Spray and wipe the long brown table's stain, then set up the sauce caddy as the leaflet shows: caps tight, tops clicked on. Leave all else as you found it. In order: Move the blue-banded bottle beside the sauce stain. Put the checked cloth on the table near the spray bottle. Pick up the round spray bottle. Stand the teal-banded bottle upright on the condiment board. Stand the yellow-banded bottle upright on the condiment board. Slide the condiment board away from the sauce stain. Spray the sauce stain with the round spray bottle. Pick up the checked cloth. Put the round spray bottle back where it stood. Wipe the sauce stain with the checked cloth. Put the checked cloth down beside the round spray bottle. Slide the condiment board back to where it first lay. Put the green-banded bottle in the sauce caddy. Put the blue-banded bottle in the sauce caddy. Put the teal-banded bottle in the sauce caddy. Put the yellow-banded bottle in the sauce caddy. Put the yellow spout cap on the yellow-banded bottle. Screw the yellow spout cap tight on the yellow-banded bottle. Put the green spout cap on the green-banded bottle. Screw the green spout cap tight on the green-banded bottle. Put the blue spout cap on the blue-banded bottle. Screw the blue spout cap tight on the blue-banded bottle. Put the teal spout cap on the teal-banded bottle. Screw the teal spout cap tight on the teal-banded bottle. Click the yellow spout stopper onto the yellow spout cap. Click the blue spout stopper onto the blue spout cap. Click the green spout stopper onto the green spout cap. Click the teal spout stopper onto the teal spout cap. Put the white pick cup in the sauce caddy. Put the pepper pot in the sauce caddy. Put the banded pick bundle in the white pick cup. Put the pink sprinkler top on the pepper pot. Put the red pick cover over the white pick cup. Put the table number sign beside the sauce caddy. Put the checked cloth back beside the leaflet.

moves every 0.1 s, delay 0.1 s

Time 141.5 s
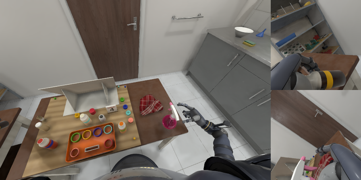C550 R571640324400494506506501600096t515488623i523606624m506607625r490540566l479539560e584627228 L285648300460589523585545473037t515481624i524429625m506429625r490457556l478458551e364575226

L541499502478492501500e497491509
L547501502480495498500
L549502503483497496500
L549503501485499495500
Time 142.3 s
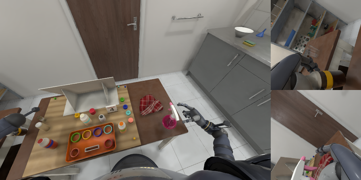C550 R571640324400494506506501600096t515488623i523606624m506607625r490540566l479539560e584627228 L322648298464589472590525463037t515481624i524429625m506429625r490457556l478458551e363572230

L547497492486503494500
L547496491486503494500
L546497491487504494500
L537502492489504495500
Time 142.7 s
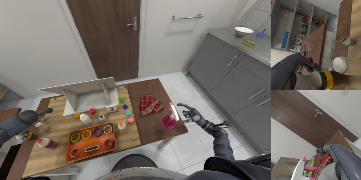C550 R571640324400494506506501600096t515488623i523606624m506607625r490540566l479539560e584627228 L342647293469584456589509456037t515481624i524429625m506429625r490457556l478458551e364574231

L527508494492502497500
L514507498496501498500
L505503500
hold
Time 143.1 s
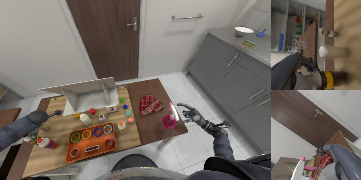C550 R571640324400494506506501600096t515488623i523606624m506607625r490540566l479539560e584627228 L351649291471581449588502452037t515481624i524429625m506429625r490457556l478458551e365578232

hold
hold
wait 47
Lt504470492i498514497m500514495
hold
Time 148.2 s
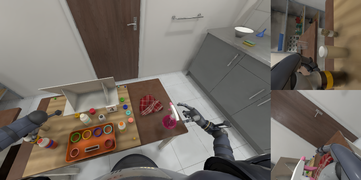C550 R571640324400494506506501600096t515488623i523606624m506607625r490540566l479539560e584627228 L351649291471581449588501452037t515481624i524429625m506429625r490457556l478458551e365578232

hold
hold
hold
Lt501471492i498515496
hold
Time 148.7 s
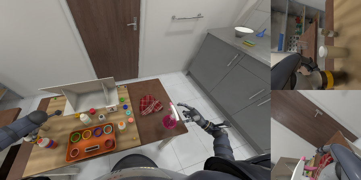C550 R571640324400494506506501600096t515488623i523606624m506607625r490540566l479539560e584627228 L351649291471581449588501452037t517481624i524429625m506429625r490457556l478458551e365578232

hold
hold
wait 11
Lt500471492
hold
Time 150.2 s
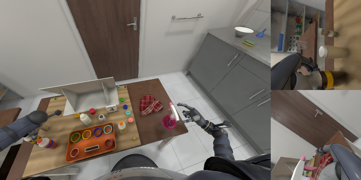C550 R571640324400494506506501600096t515488623i523606624m506607625r490540566l479539560e584627228 L351649291471581449588501452037t516481624i524429625m506429625r490457556l478458551e365578232

hold
hold
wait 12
Le503508495
Le507518491
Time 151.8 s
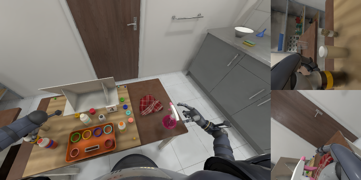C550 R571640324400494506506501600096t515488623i523606624m506607625r490540566l479539560e584627228 L351649291471581449588501452037t515481624i524429625m506429625r490457556l478458551e365578232

Le510524489
Le512525489
Le514526489
Le517528490
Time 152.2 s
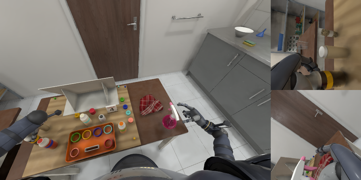C550 R571640324400494506506501600096t515488623i523606624m506607625r490540566l479539560e584627228 L351649291471581449588501452037t515481624i524429625m506429625r490457556l478458551e369587228

Le516526492
Lt503471492
hold
hold
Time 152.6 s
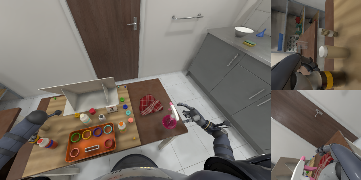C550 R571640324400494506506501600096t515488623i523606624m506607625r490540566l479539560e584627228 L351649291471581449588501452037t515481624i524429625m506429625r490457556l478458551e375597225

hold
hold
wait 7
R500481500 L500502499502500498500
R500462500 L499505498504500497500
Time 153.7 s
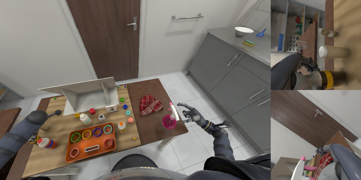C550 R571640324400494506506501600096t515488623i523606624m506607625r490540566l479539560e584627228 L351649291471581449588501452037t516481624i524429625m506429625r490457556l478458551e375596225

R500453499 L499506497504500497500
R500453499 L499505498t501478495i498511498m500511497
R500454500 Lt501492499i500504499m500504499
R499454500500499500500t500502501i500498501m500498500 Lt501501500i500499500m500499500
